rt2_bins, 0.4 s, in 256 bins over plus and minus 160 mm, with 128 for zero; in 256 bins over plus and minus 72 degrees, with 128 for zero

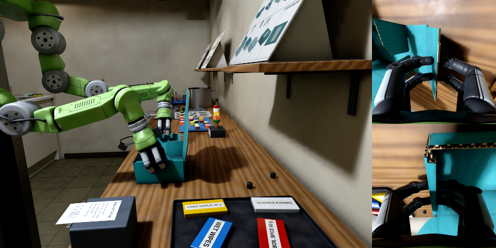R 566 -154 47, 38 1 -92, -2 100 0, 4, tips 18 -11 129, 18 9 130, -18 9 130, -18 -11 130. L 552 189 49, 0 -45 -89, -2 89 -45, 1, tips 18 9 129, 18 -8 130, -18 -8 130, -18 8 130. Base. Camera 650 -910 361, 0 98 -21, 100 -1 -3

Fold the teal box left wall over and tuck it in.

0 128 128 128 128 128 128 255 128 128 128 128 128 128 128 128 128 128 128 128 129 78 170 152 128 127 255 127 129 129 128 128 128 128 128 128 128 128 129 128 128 128
